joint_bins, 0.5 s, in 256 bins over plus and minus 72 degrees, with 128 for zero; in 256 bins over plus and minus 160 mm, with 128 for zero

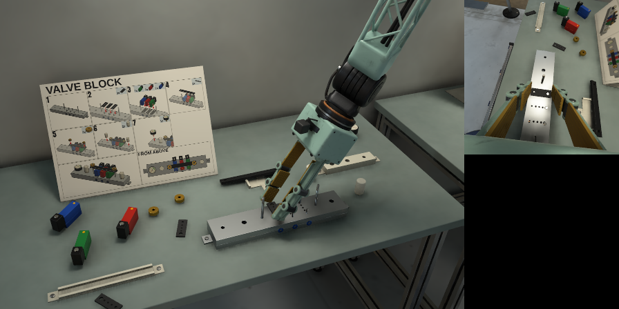R joints 53 29 133 -85 -24 -144, 527 -432 71, 51 0 -86, 0 -100 0, 57. Torso joints 24. Camera 928 338 823, -28 -76 -58, -94 34 1

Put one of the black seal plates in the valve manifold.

128 130 128 133 128 123 69 128
